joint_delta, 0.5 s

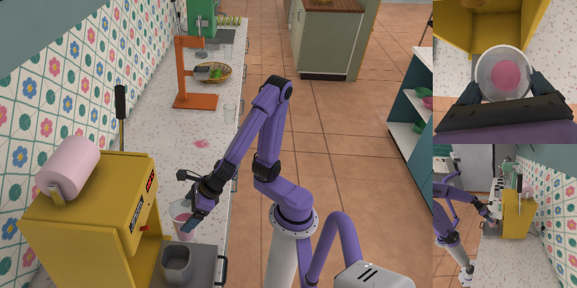R joints 39 -95 -6 134 -40 36 -105, 342 121 237, 52 9 -85, 18 -98 1, 83. Camera 183 702 995, 9 -77 -63, -99 -11 0

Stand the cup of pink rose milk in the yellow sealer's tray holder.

R445546582420524448403493
